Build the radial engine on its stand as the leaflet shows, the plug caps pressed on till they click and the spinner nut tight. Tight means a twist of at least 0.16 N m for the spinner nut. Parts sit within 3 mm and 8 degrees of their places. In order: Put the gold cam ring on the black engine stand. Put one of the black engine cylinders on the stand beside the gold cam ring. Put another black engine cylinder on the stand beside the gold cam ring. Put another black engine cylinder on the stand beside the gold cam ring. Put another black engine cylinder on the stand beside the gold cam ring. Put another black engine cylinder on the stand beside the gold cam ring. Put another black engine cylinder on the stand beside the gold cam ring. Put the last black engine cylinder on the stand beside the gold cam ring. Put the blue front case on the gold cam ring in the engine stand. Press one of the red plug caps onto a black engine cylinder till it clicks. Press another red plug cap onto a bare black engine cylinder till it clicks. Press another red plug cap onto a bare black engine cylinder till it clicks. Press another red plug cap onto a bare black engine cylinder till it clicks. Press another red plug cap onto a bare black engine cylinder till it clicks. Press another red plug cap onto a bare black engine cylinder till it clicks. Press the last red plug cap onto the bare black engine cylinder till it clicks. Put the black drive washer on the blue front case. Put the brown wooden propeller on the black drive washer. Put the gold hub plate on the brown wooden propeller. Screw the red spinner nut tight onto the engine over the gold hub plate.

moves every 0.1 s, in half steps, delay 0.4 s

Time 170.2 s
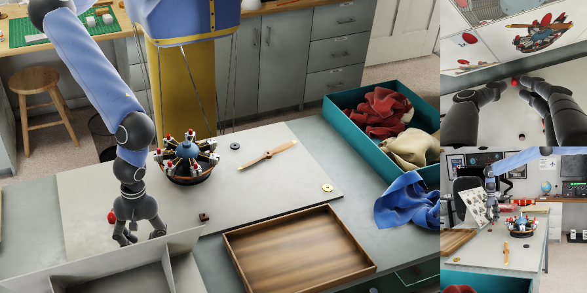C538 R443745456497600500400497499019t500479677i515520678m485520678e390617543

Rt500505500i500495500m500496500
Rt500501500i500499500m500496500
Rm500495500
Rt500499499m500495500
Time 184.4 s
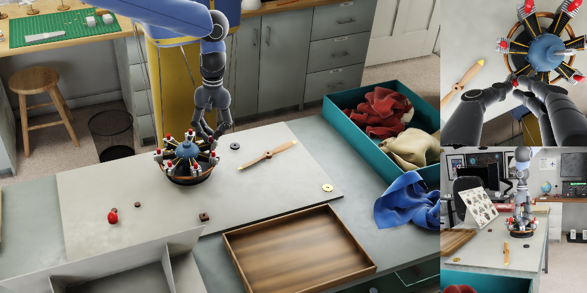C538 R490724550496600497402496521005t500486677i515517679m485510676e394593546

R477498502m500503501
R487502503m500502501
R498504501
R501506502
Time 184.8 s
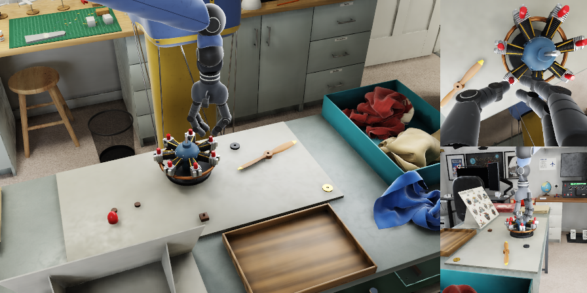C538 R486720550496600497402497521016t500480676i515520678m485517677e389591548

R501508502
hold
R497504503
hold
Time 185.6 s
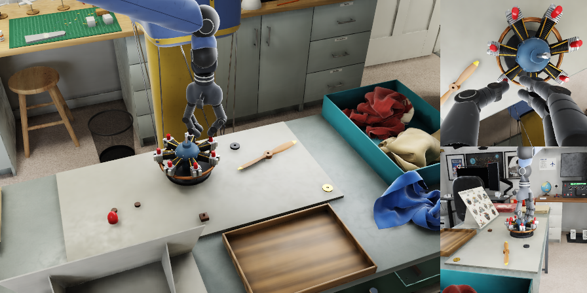C538 R484721550497600497402497521018t500479676i515520678m485519678e387592548

R501476504
R501476504
R501484504
Rt500501500
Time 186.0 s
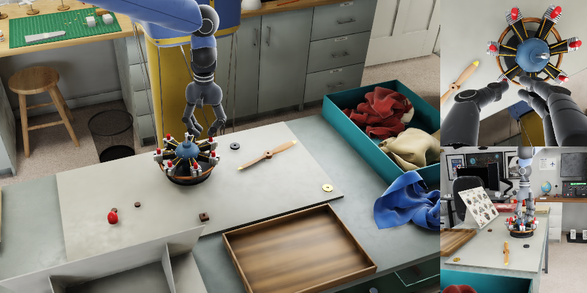C538 R484720550496600497402497521019t500478677i515520678m485519678e387590548

hold
hold
R501498502t500496501i500503501m500504501
Rt500479506i500520506m500521506
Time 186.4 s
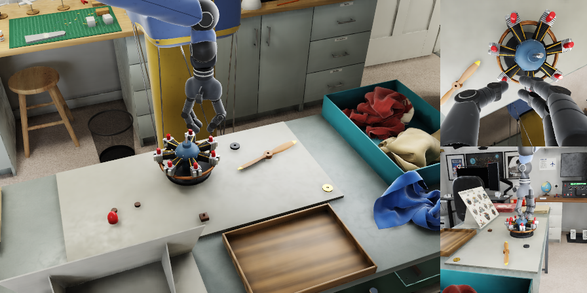C538 R483716550496600497402497521019t500478677i515520678m485519678e387588549

Rt500454506i500546506m500539505
Rt500440499i500552501m500555501
Rt500451494i500549494m500546496
Rt500475494i500531493m500531494
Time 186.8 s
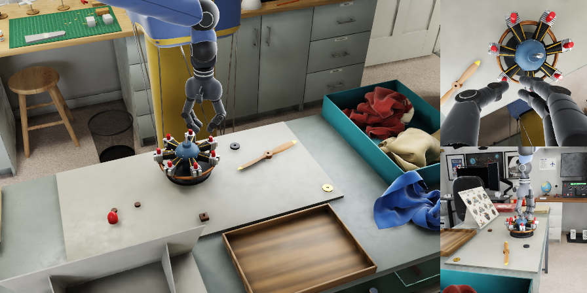C538 R484716550496600497402497521023t500477678i515521679m485522679e387588549

Rt500488496m500516495
hold
Rm500504499
R511496507t500500499
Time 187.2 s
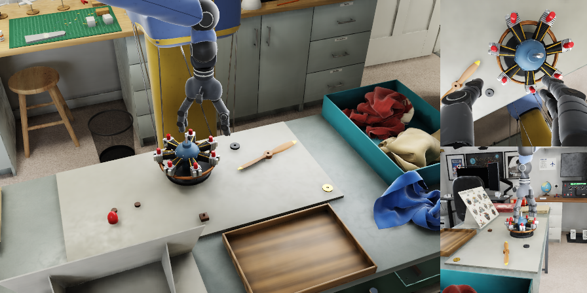C538 R484716550496600497402497521144t500414679i515581681m485579682e387588549

R522492516t500501500
R548496530501500502500t500509500i500491500m500491500
R577510546503500503500t500513500i500488500m500488500e587506486
R593532554505500503500t500512500i500489500m500489500
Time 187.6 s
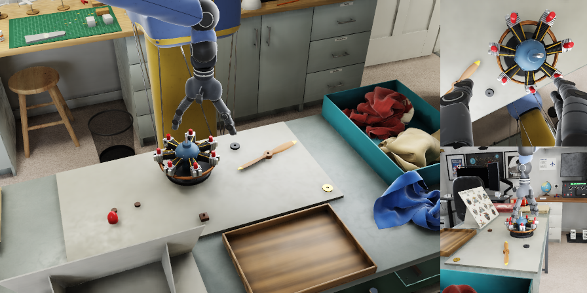C538 R484716550496600497402497521152t500407676i515590678m485590678e388588549

R591554556t500509500i500489500m500489500
R570568546504500501500t500507500i500489500m500489500
R542574528t500506500i500489500m500489500
R517564513t500506500i500489500m500489500
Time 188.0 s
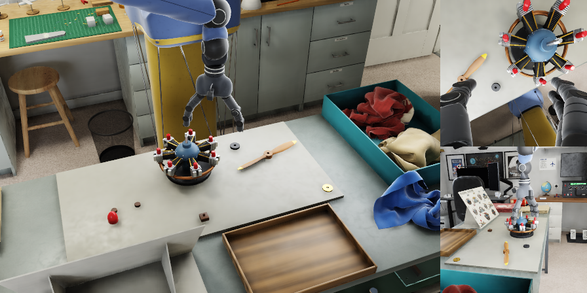C538 R496718557494600499402495521140t500418677i515580678m485580678e406590546

R504544507t500507500i500489500m500489500e514530495
R503524505t500507500i500489500m500489500
R503510503t500508500i500489500m500489500
R501504502t500509500i500489500m500489500
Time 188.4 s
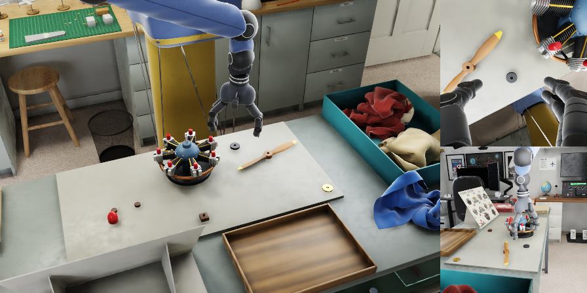C538 R509734565492600502403492521117t500427677i515567678m485567678e420602544

Rt500509499i500488495m500488495
Rt500509500i500488490m500488490
R499498502t500509500i500487484m500487484
Rt500509499i500490487m500489487
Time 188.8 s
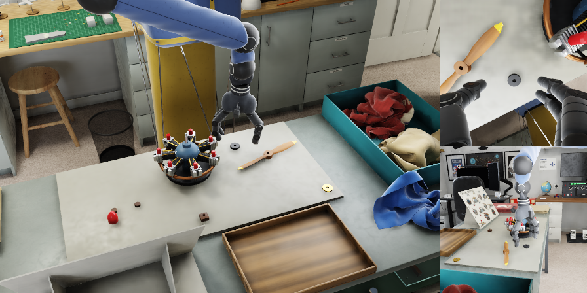C538 R510739566493600501402493521095t500436677i515553678m485554678e422604543

Rt500511492i500497493m500497493
Rt500512486i500498497m500498497
Rt500512484
Rt500509494i500499499m500499499
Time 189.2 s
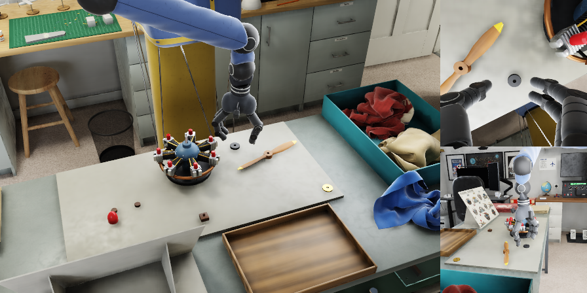C538 R510739566493600501402493521066t500448677i515536665m485536665e421604543

Rt500505502i500494498m500494498
R501504504t500498501i500499500m500499500
R498514506t500500496
R495528505t500501497i500499500m500499500
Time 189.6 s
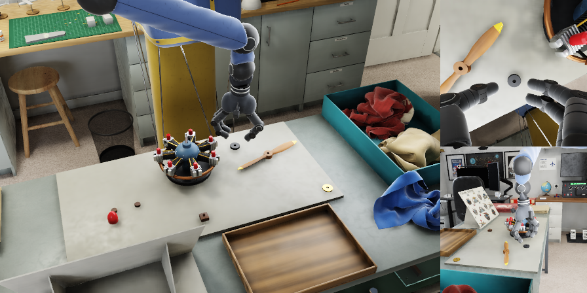C538 R510739566493600501402493521047t500464661i515533660m485533660e421604543

R495542505t500507497i500494498m500494498
R497542503t500499499i500501500m500501500
R501532502t500499499i500503501
R503518503
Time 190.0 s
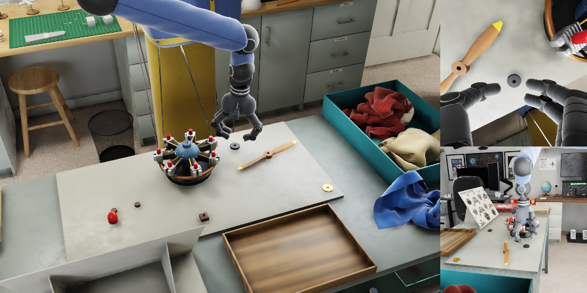C538 R509742566493600501402493521043t500465660i515531660m485531660e421606543

R503506505
R501502504
hold
R499500502499500502500
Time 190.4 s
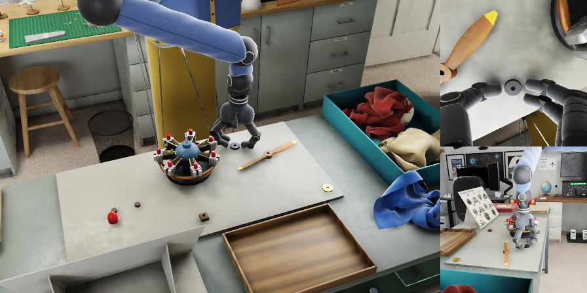C538 R509750566493600502402493521042t500467659i515531660m485531660e422612542

Rt500506500i500495500m500495500
hold
Ri500495500
R499500504t500502501i500495500m500495500
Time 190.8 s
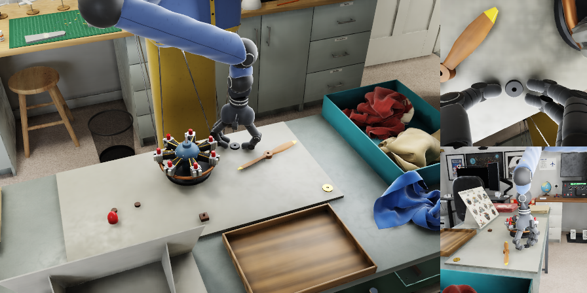C538 R509751566494600501402493521042t500467658i515532660m485531660e422612542

Rt500501501i500495500
Rt500502501i500495500m500496500
Rt500503500i500495500m500496500
Ri500495500m500496500
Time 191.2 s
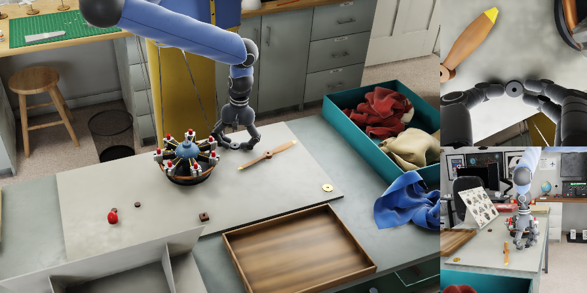C538 R509751566493600501402493521031t500473658i515526660m485526660e423612542

Rt500498500i500501500m500496500
Rm500496501
Rt500501500i500498499m500499500
Rt500504500i500496499m500499499
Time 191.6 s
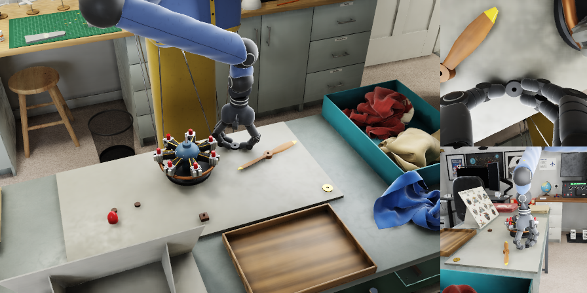C538 R509751566493600501402493521024t500475658i515521661m485521660e423612542

Rt500506499i500495498m500498498
Rt500504499m500498498
Rt500505499i500494498m500497498
hold
hold
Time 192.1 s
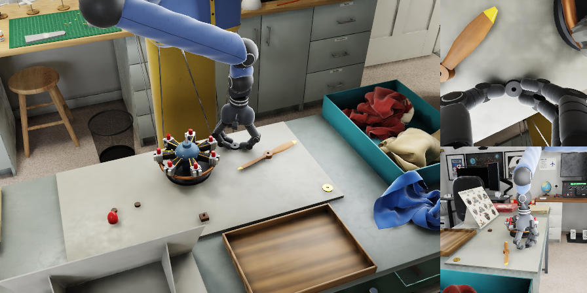C538 R509751566493600501402493521024t500475658i515521660m485520660e423612542

hold
R499496502
R499490502
R499484502
R499480504
R501474504
R503472503
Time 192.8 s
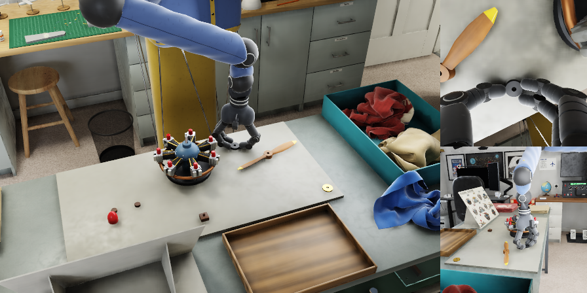C538 R509750566493600501402493521023t500475658i515521661m485520660e423612542

R504474501
R502482501
R502490501
hold
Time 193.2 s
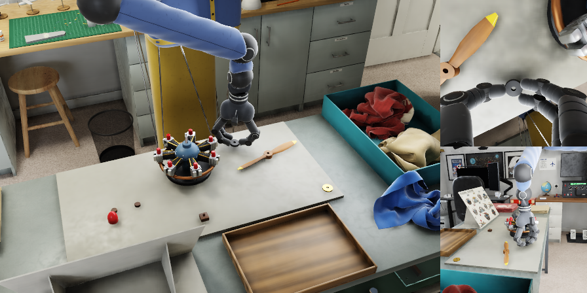C538 R509745567493600501402493521023t500475659i515521660m485520659e422609542

R499496502
hold
hold
R501498502
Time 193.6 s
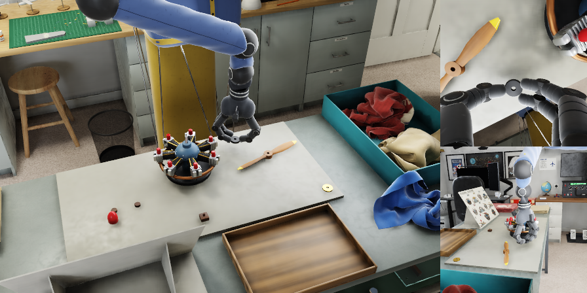C538 R509743566493600501402493521023t500475659i515521660m485519659e421607543

R501488502e499488502
R501472502
R496444499
R486414492501500498500
R469400477
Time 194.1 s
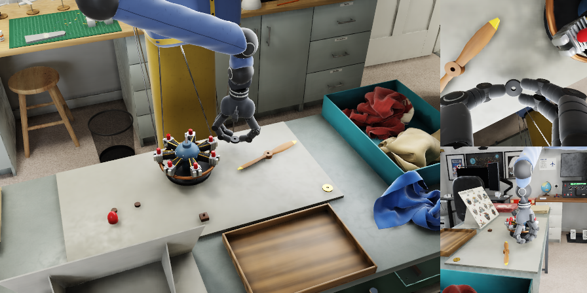C538 R509743566493600501402493521023t500475659i515521660m485519659e421606543

R450404464499500496500
R433422451499500496500e392454516
R419440439502500494500e385468521
R412456435502500494500e378484523
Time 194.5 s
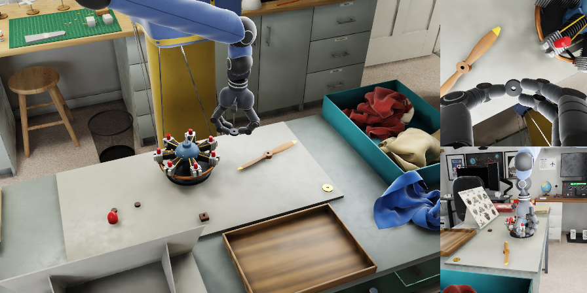C538 R506729564494600501402494521023t500475659i515521660m485519659e413595545

R409466432500500494500e379496527
R417472438500500494500e389502528
R431480448499500496500e415504525
R450490462499500498500
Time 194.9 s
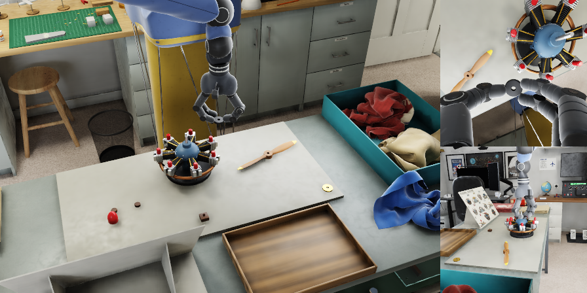C538 R491713552499600501402499521023t500475659i515521660m485519659e387587549

R472502480498500499500m500498500
R489506493
R498506499
R501502502
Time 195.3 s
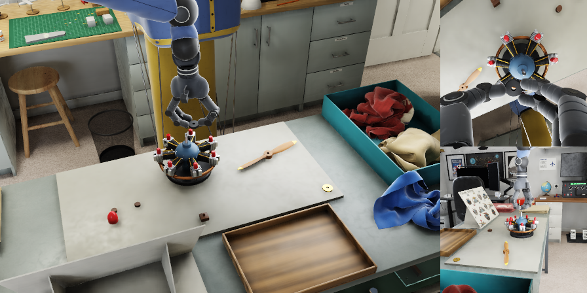C538 R473708539504600501402503521023t500475659i515521660m485519659e367588555

hold
hold
hold
R501502502501500496500
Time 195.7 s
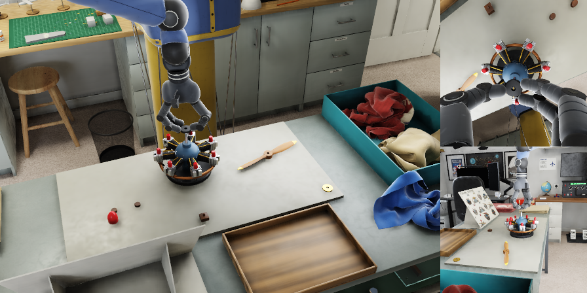C538 R471710537504600500402504521023t500475659i515521661m485519660e366589555

R499506502502500494500
R499506502501500496500
R501504502501500498500
R503504503
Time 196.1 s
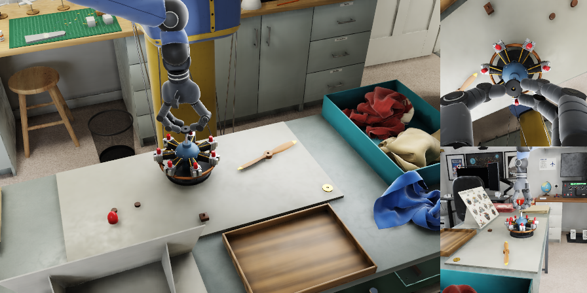C538 R470711537505600501402505521023t500475659i515521661m485519660e365589555

R503506505
R501506504
R501506502
hold
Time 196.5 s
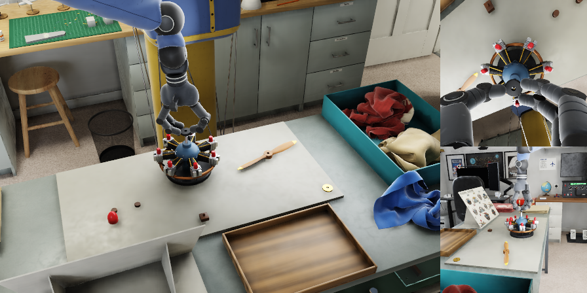C538 R470712537507600501402506521023t500475659i515521661m485519660e363591555

hold
hold
R501514502t500508496i500492496m500496498
R503530503t500509495i500491496m500495498
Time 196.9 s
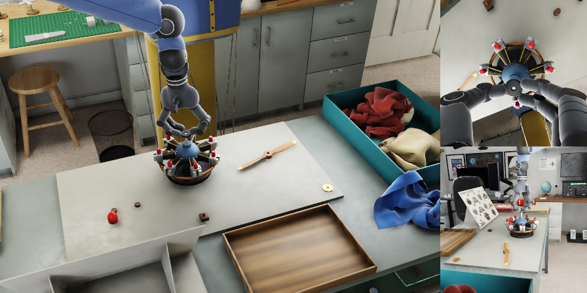C538 R471714537507600501402506521023t500475659i515521661m485519660e364592555

R503534503t500510495i500490496m500494498
R503526505i500489495
R501512504m500493497
R501500502500500500500t500507496i500491496m500495497
R501496502t500503499i500497499m500498499
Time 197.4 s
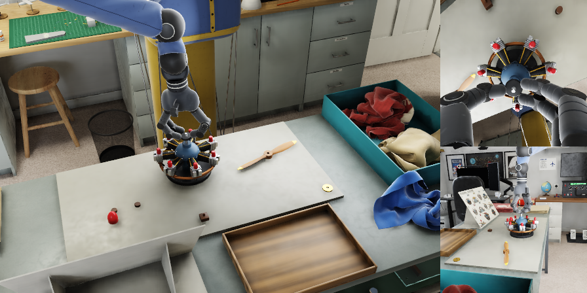C538 R471719537507600502402506521022t500476659i515521661m485519660e364596554

Rt500499500i500501500m500501500
R501494502t500498500i500502500m500503500
Rt500496500i500504500m500504500
Rt500493500i500507500m500509500
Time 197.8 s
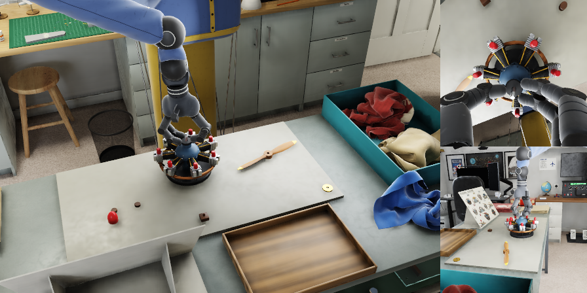C538 R471721537507600502402506521022t500476659i515522661m485519660e365597553

R499496504t500494500i500508500m500509500
Ri500505499
R501496502
hold
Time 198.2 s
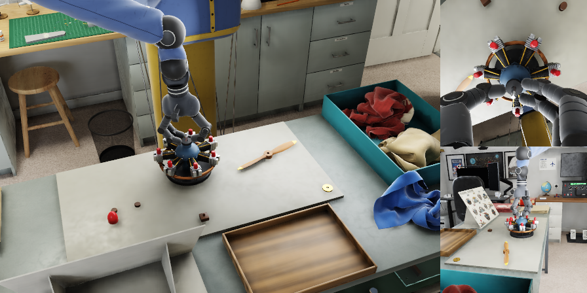C538 R471721537507600502402506521028t500473659i515524661m485523661e364596553

R501494502
R503480503e497488503
R505462503e498478506
R517436507500504500500e507468506
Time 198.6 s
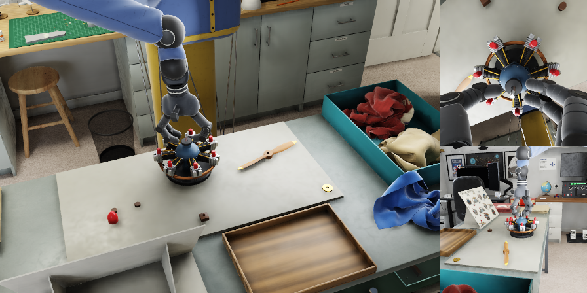C538 R471721537507600502402506521040t500468659i515530660m485531661e364596553

R532422511499510502500t500499500i500501500m500501499
R558442516499518504500
R580476519501526504500m500501500
R598514522501530504500e600506469
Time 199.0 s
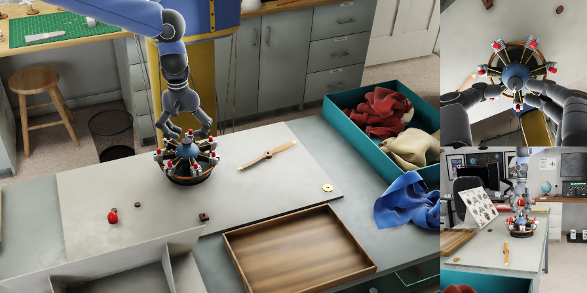C538 R472713537507600502403507522040t500468659i515530660m485531661e365591555

R602540528501532504500e612520468
R605552533501534504500e616534469
R605556533499534504500e615540473
R604556530499532504500
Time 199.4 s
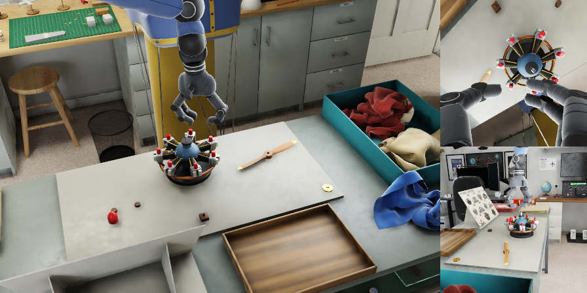C538 R488707541504600501408504539042t500467659i515531660m485532660e381587550

R600556527499532502500
R601558525499532502500
R595556524501530502500
R581552524501526502500e587546501
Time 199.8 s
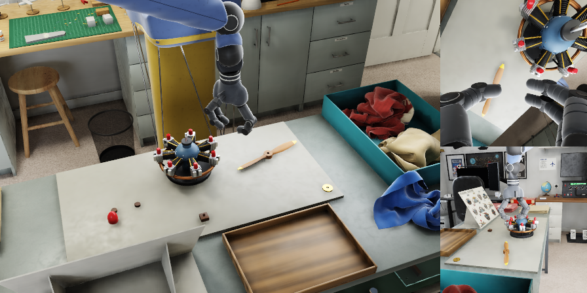C538 R511720547500600501421500562042t500467659i515531660m485532660e409595545

R561544521500520500500
R538530514498512499500
R518522509
R506512502
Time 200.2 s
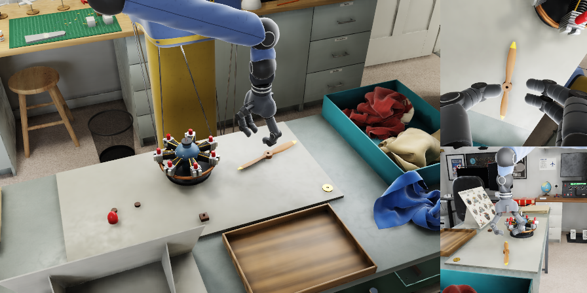C538 R531733552498600503438497578042t500467659i515531660m485532660e432606544

R500506500
hold
R501500502
R501498502500502500500
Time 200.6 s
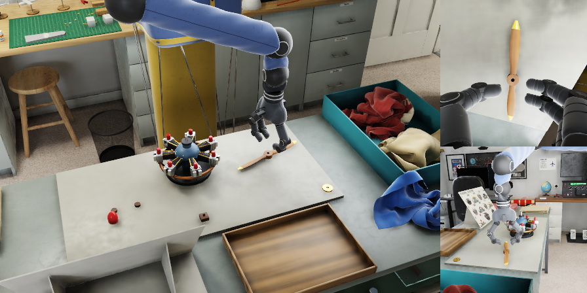C538 R536739553498600502442497581042t500467659i515531660m485532660e438611544

hold
hold
R501510502
R500524500
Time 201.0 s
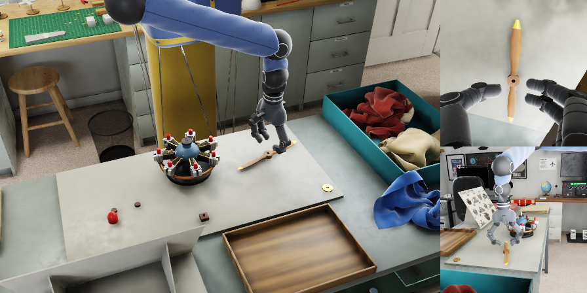C538 R536739553498600502442497582042t500467659i515531660m485532660e438611544

R500538500
R501542502
R501536504
R501522504
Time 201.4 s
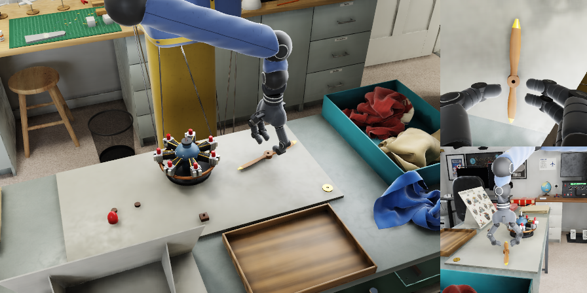C538 R536742553498600502443497582042t500467659i515531660m485532660e439613544

R499510504
R499504502
hold
hold
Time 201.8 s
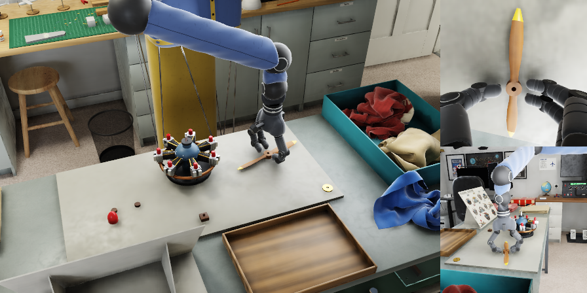C538 R536750553498600502442497582042t500467659i515531660m485532660e440619544

Rt500505500i500496500m500496500
Ri500495500m500495500
Rt500505500i500495500m500495500
Rt500503500i500495500m500495500
Ri500495500m500495500
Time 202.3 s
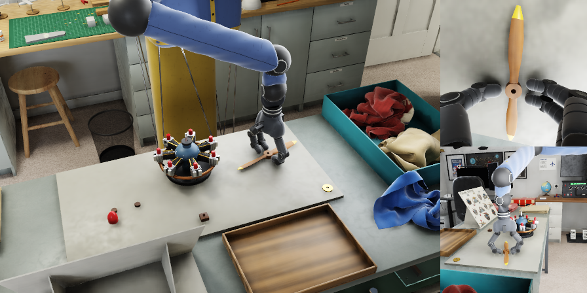C538 R536751553498600502442497582040t500468658i515531660m485531660e439619544

Rt500502500i500495500m500495500
Rt500503500i500495500m500495500
Rt500503500i500495500m500495500
Rt500504500i500495500m500495500
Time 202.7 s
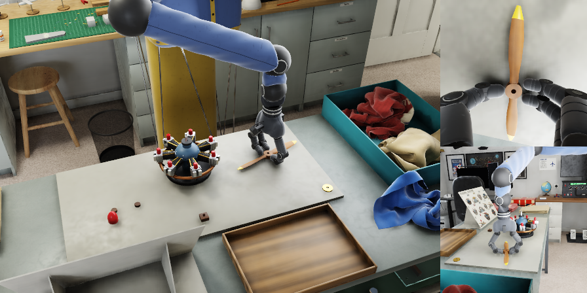C538 R536751553498600502442497582029t500473658i515524660m485525660e439619544

Rt500499500i500499500m500495500
Ri500501500m500498500
Rt500503498i500497498m500498498
R501494502t500507497i500494497m500497497
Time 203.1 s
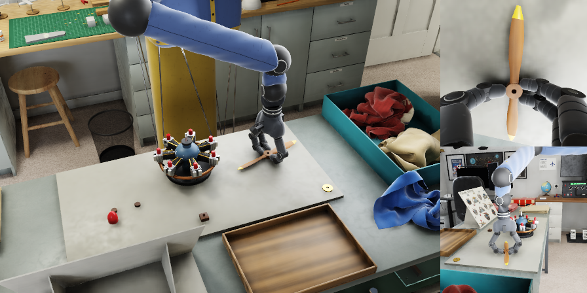C538 R536751553498600502442497582021t500476659i515519661m485519660e439619544

R501488502t500507497
R499484502t500507498i500494498m500495498
R499478502
R499458502e496474501
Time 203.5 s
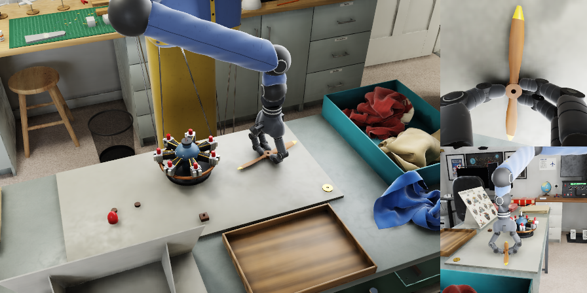C538 R536750553498600502442497582020t500476658i515519660m485517660e439619544

R496436501500502500500t500505498i500493497e487460501
R480410497500504500500e467446499
R459392491502504501500t500506498e448436500
R431396486503506503500m500494497e425440501
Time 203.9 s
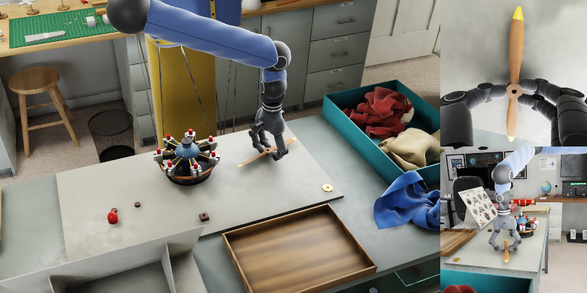C538 R536745553498600502443497582019t500477658i515519661m485518660e438615544

R410414480503510503500t500507497i500492496m500493497e404452501
R395432474503512503500t500508497i500491496e389460503
R386448471503514503500e384472506
R380456470503514503500e379480511
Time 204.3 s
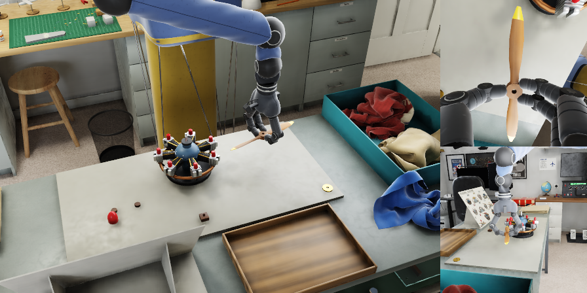C538 R527724551498600502446497584019t500477658i515519660m485518660e426601544

R380462470503512503500e382486516
R381466472503514503500e389492520
R385470475505514503500e396490524
R400484477503512503500e422474527
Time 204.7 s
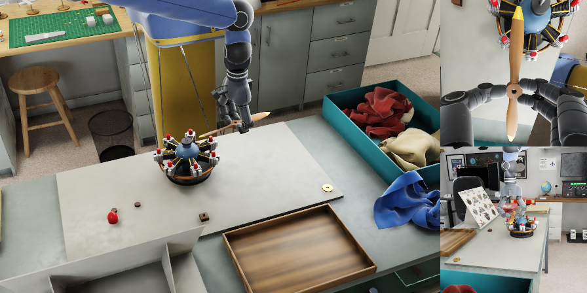C538 R502712544498600504454495589018t500477658i515519661m485518660e400594546

R422502481501508502500e450460526
R455512490501504502500e479470515
R482518497501502502500e495488505
R496516499e504500499
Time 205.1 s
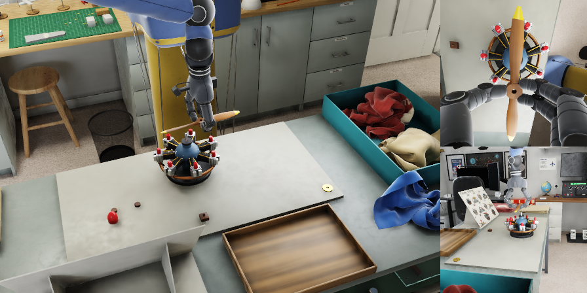C538 R477707538498600507463493593018t500477658i515519661m485518660e377589551

R499508502
hold
hold
hold
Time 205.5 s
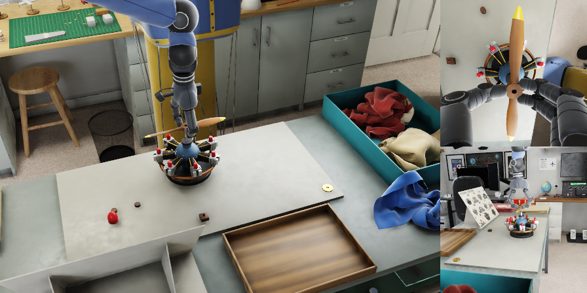C538 R470710536497600508465491593018t500477658i515519661m485518660e374585553

hold
hold
hold
R501502502498502499500
